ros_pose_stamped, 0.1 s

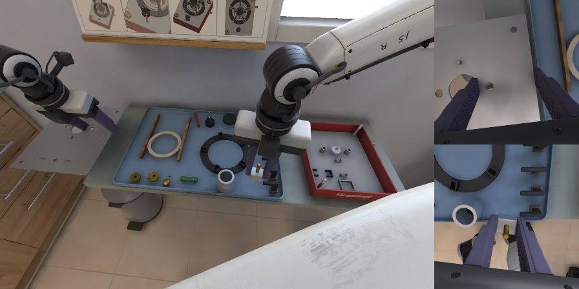R 331 -199 109, 0 0 -100, -57 -82 0, 29. L 632 169 89, 28 -14 -95, -44 -90 0, 81. Base. Head -20 52. Camera 141 -25 516, 58 -21 -79, -34 -94 0
right_pose: {position: {x: 0.3309, y: -0.1993, z: 0.1086}, orientation: {x: -0.954, y: 0.298, z: -0.001, w: 0.002}}
right_gripper: {position: 0.0291}
left_pose: {position: {x: 0.6321, y: 0.1694, z: 0.0894}, orientation: {x: 0.963, y: -0.220, z: 0.152, w: 0.036}}
left_gripper: {position: 0.0815}
base: {forward: 0.0000, left: 0.0000, turn_left: 0.000}
head: {pan: -0.350, tilt: 0.906}

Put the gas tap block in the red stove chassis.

right_pose: {position: {x: 0.3245, y: -0.2256, z: 0.1176}, orientation: {x: -0.957, y: 0.290, z: -0.001, w: -0.003}}
right_gripper: {position: 0.0000}
left_pose: {position: {x: 0.6317, y: 0.1693, z: 0.0910}, orientation: {x: 0.963, y: -0.221, z: 0.151, w: 0.031}}
left_gripper: {position: 0.0714}
base: {forward: -0.0001, left: 0.0000, turn_left: 0.000}
head: {pan: -0.349, tilt: 0.904}
